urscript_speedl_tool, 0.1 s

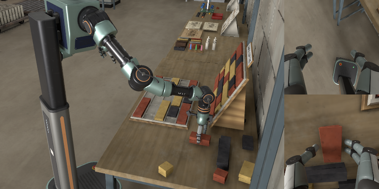R 297 895 1208, 0 100 0, 37 0 93, 65, tips 0 -41 145, 12 40 146, -12 40 146. L -229 781 1964, 25 91 34, 69 8 -72, 102, tips 0 60 146, 12 -59 147, -12 -59 147. Base. Camera 1791, 0 48 88, 100 0 0

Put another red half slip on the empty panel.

speedl(in_tool([0.000, 0.000, 0.000, 0.00, 0.00, 0.00]), a=5) # right
rq_move(166) # right
set_thumb([0.000, 0.030, 0.000]) # right
set_index([0.000, -0.040, 0.000]) # right
set_middle([0.000, -0.040, 0.000]) # right
speedl(in_tool([0.000, 0.000, 0.000, 0.00, 0.00, 0.00]), a=5) # left
rq_move(49) # left
set_thumb([0.000, 0.000, 0.000]) # left
set_index([0.000, 0.000, 0.000]) # left
set_middle([0.000, 0.000, 0.000]) # left
set_base([0.000, 0.000, 0.00])
